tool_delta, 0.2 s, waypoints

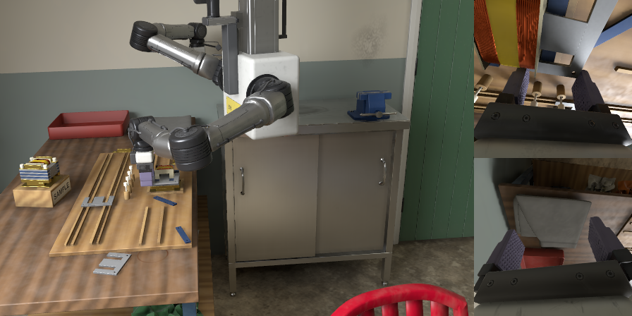R -191 421 2354, 0 100 0, 35 0 -94, 94. L -312 635 1549, 0 100 0, 9 0 -100, 63. Base. Camera 703, -1 35 94, 100 2 0

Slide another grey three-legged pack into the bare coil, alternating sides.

R500500500 L499494500500500500490 B500500500
